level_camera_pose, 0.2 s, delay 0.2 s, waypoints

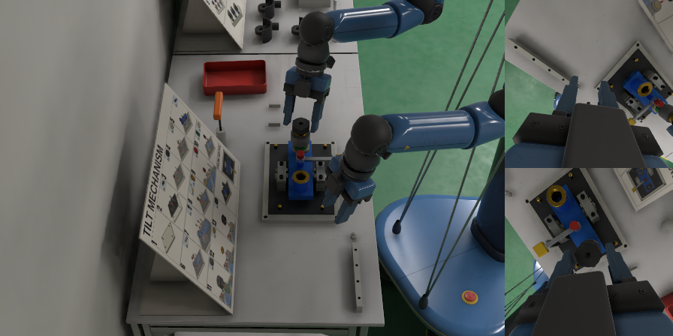R 67 1165 1207, -16 92 -35, -92 0 40, 56. L 127 1159 941, -24 97 1, -47 -13 87, 37. Base. Camera 1286, -3 74 68, 100 4 0
R517791552484592465408500540056 L532790485476597501453487587037 B500500500

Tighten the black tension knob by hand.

R516791552510597476407500462056 L532790485476597500453488587037
